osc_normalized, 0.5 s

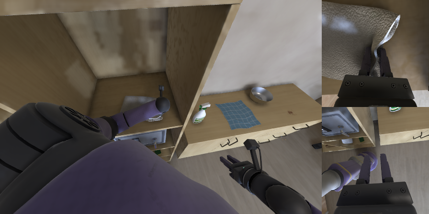R 272 -124 1300, 43 44 -79, 71 -71 0, 20. L 344 245 1243, 34 35 -87, 48 -86 -16, 16. Head 35 55. Camera 71 41 1749, 47 33 -82, 57 -82 0

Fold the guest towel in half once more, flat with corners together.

[0.001, -0.002, -0.001, 0.000, 0.000, 0.000, 0.42, 0.008, -0.017, 0.006, 0.012, 0.002, -0.004, 0.76, 0.000, 0.000]
